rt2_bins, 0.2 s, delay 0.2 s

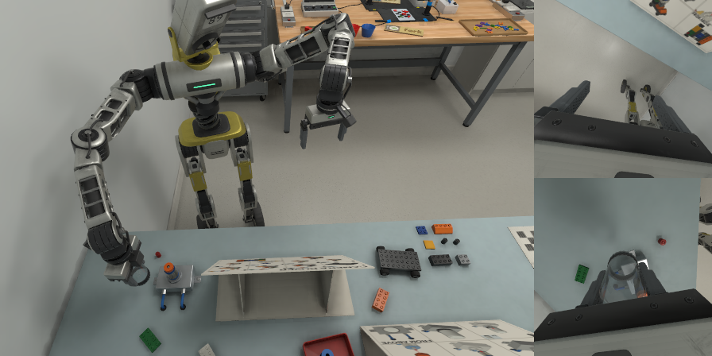R 604 -311 134, 0 0 -100, -95 32 0, 55. L 446 300 344, 0 0 -100, 0 -100 0, 110. Base. Camera 1025 -32 958, -61 17 -77, 28 96 -1

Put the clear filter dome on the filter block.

0 128 141 138 130 128 206 158 128 128 128 128 128 128 0 128 128 128
